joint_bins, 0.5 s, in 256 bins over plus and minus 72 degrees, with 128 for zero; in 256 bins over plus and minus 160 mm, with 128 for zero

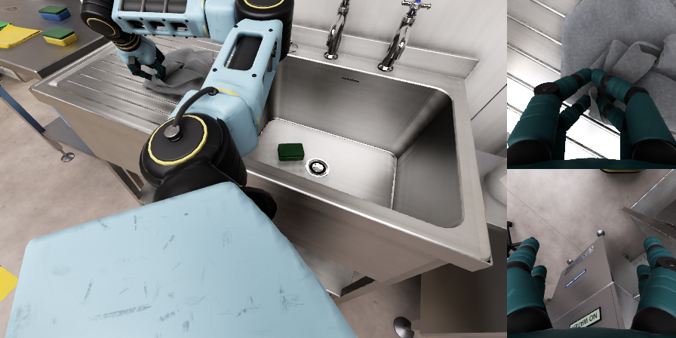R joints 144 54 -126 110 -59 91 136, 418 -242 1033, 0 0 -100, 0 100 0, 112, tips 19 -66 131, 19 66 131, -19 66 131, -19 -66 131. L joints 103 46 80 104 113 83 -171, 17 737 951, 15 51 -85, 96 -29 0, 0, tips 19 5 131, 19 -5 132, -19 -6 133, -19 11 133. Torso joints 609. Camera 77 70 1300, 20 56 -80, 94 -34 0

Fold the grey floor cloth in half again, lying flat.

128 128 128 128 128 128 128 255 128 128 128 128 128 128 128 128 128 128 128 128 128 128 128 128 128 128 128 69 128 146 131 128 105 133 128 105 133 128 152 133 128
